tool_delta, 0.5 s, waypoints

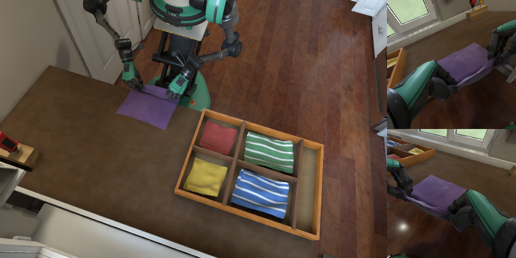R -203 998 779, 46 87 -14, -19 -6 -98, 0, tips 15 37 125, 22 49 125, 5 49 126, -12 47 122, -27 49 109. L -59 995 737, -37 93 8, 44 10 89, 0, tips 15 -34 125, 22 -48 125, 4 -49 126, -12 -47 121, -28 -49 109. Base. Camera 1764, 6 88 47, 100 -7 0

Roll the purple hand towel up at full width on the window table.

R496520502519503511500t501516495i498492497m499495497r500501500l500501500 L496481503480504492500t500489497i499504498m500504498r500500500l500500500 B500500500
